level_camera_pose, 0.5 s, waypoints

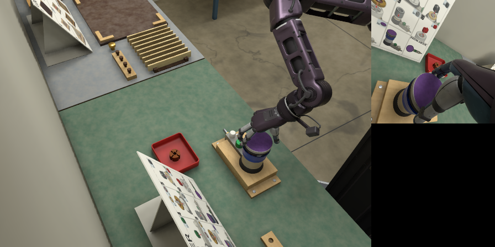R 203 701 505, 1 100 3, -100 1 0, 81, tips 12 -7 104, 20 87 105, 5 88 105, -9 35 48, -19 34 43. Base. Camera 861, 0 78 63, 100 0 0
R551675376501600503400501500081t500500500i500500500m500500500r500500500l500500500 B500500500

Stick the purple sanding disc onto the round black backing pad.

R555663374502600502400502500081t500497499i499502499m500502500r500499507l501500504
